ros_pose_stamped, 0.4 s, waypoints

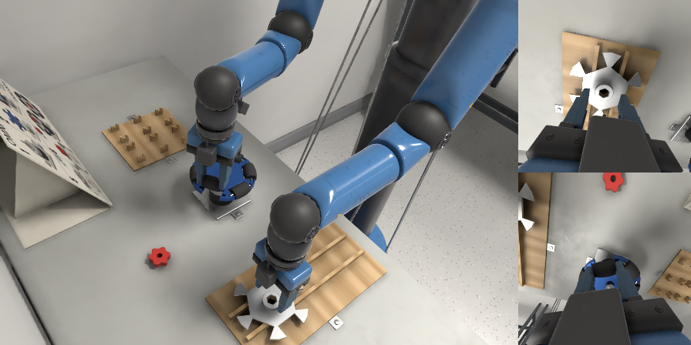R 525 -26 132, -1 0 -100, 50 -87 0, 39. L 561 222 62, 1 0 -100, 0 -100 0, 52. Base. Camera 908 463 796, -51 -48 -71, -76 64 11
right_pose: {position: {x: 0.5249, y: -0.0256, z: 0.1318}, orientation: {x: 0.967, y: 0.256, z: -0.003, w: 0.000}}
right_gripper: {position: 0.0390}
left_pose: {position: {x: 0.5607, y: 0.2218, z: 0.0616}, orientation: {x: -1.000, y: 0.001, z: -0.003, w: 0.000}}
left_gripper: {position: 0.0521}
base: {forward: 0.0000, left: 0.0000, turn_left: 0.000}

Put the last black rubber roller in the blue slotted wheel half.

right_pose: {position: {x: 0.5251, y: -0.0258, z: 0.1249}, orientation: {x: 0.966, y: 0.259, z: 0.001, w: 0.001}}
right_gripper: {position: 0.0301}
left_pose: {position: {x: 0.5606, y: 0.2214, z: 0.0618}, orientation: {x: -1.000, y: 0.000, z: -0.003, w: 0.001}}
